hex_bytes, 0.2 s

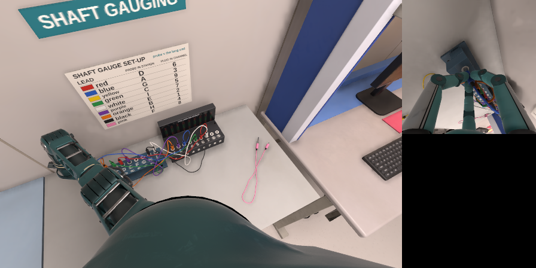R -433 724 317, 19 94 29, 55 -35 76, 6, tips 0 -9 150, 10 6 151, -11 6 151. Base. Camera 1707, 0 83 56, 100 0 0

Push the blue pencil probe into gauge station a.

8048137DB800800800CA2800800800800800800800800800800800800
